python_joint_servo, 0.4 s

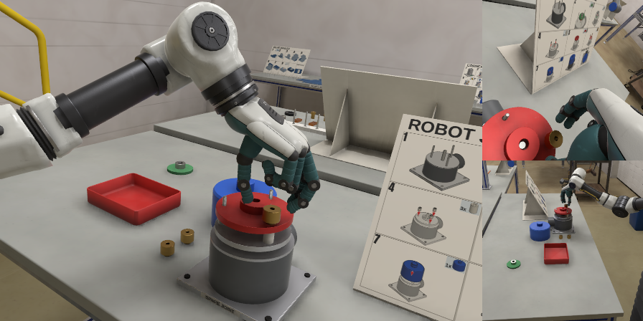R joints 44 47 69 12 -88 40, 499 -660 169, 0 1 -100, 47 -88 -1, 46, tips 15 15 124, 24 75 126, 6 76 125, -10 40 66, -21 39 60. Torso joints 335. Base. Camera 79 -900 387, 77 54 -33, 60 -80 8
arm.servo_j([0.770, 0.814, 1.199, 0.215, -1.530, 0.693])
arm.gripper.move(0.046)
arm.move_thumb(0.015, 0.015, 0.124)
arm.move_index(0.024, 0.075, 0.126)
arm.move_middle(0.006, 0.076, 0.125)
arm.move_ring(-0.010, 0.040, 0.066)
arm.move_little(-0.021, 0.039, 0.060)
torso.move(0.335)
base.move(0.000, 0.000, 0.000)

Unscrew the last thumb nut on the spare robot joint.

arm.servo_j([0.821, 0.755, 1.127, 0.061, -1.566, 0.818])
arm.gripper.move(0.034)
arm.move_thumb(0.014, 0.021, 0.124)
arm.move_index(0.024, 0.071, 0.125)
arm.move_middle(0.006, 0.071, 0.125)
arm.move_ring(-0.010, 0.041, 0.066)
arm.move_little(-0.021, 0.039, 0.059)
